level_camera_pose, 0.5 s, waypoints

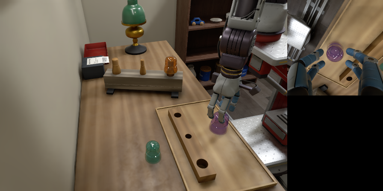R 247 477 543, 0 100 0, -67 0 -74, 57, tips 18 -37 146, 18 37 146, -18 36 147, -18 -37 147. Base. Camera 566, -3 59 81, 100 5 0
R562619386500600500433500426057t500500500i500500500m500500500r500500500 B500500500

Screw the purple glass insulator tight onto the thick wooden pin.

R561628386500600500433500426035t500514498i500482497m500482497r500518497
